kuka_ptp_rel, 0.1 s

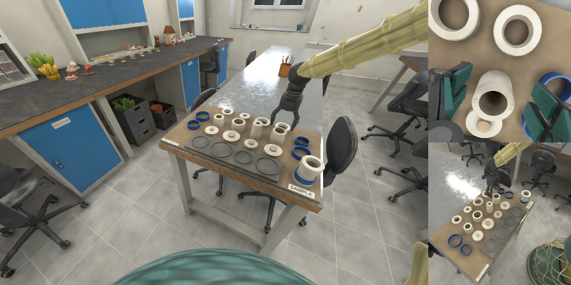R joints 144 27 15 99 -38 -54 48, 762 -322 966, 0 0 -100, -46 -89 0, 82. Torso joints 545. Base. Camera 134 1 1401, 74 1 -67, 2 -100 0

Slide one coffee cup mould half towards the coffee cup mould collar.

PTP_REL {A1 -0.71, A2 -0.17, A3 -0.21, A4 0.16, A5 -0.13, A6 0.95, A7 0.10}
